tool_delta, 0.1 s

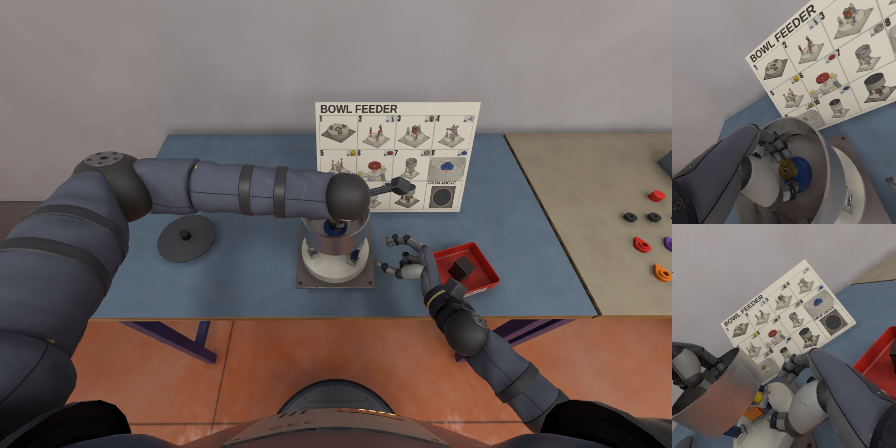R 112 556 312, -82 31 47, 50 1 87, 46, tips 15 17 124, 24 77 126, 6 77 125, -10 40 66, -21 39 59. L -2 514 378, 0 100 1, 28 1 -96, 33, tips 15 -23 124, 24 -70 125, 6 -70 125, -10 -41 66, -21 -39 60. Base. Head 0 55. Camera 679, 0 82 57, 100 0 0

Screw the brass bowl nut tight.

R500500500500500500499t500500500m500500500r500500499l500500500 L500500500500500501489t500491500i500509500m500508500r500500499l500500500 B500500500
